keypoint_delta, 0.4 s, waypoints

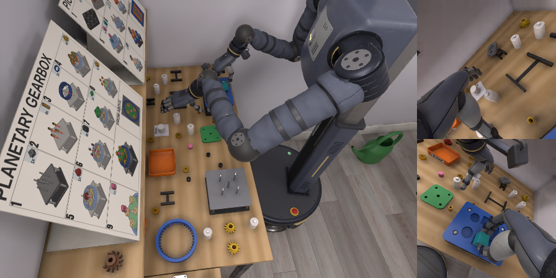R 90 805 841, 18 98 -13, -98 16 -13, 21, tips 15 27 124, 24 62 126, 7 64 125, -10 41 57, -22 41 52. L -84 839 713, 0 100 0, 100 0 -10, 96, tips 16 30 113, 21 -123 113, 4 -124 115, -12 -124 110, -29 -120 90. Base. Camera 1710, 2 83 56, 100 -3 0

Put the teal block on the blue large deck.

R501504500484502496513497500t502517495i498489497m499493497r499502498l500501499 L500500500t500500500r500500500l500500500 B500500500
